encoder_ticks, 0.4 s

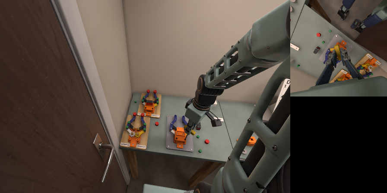R joints 13 14 11 134 -5 31 -49, 363 -14 954, 0 0 -100, -78 62 0, 14. Torso joints 400. Base. Camera -1 146 1536, 68 10 -73, 14 -99 0
2195,2213,2177,3578,1990,2404,1491,14,400,0,0,2048

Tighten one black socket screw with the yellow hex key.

2197,2204,2178,3575,1994,2415,1488,0,400,0,0,2048
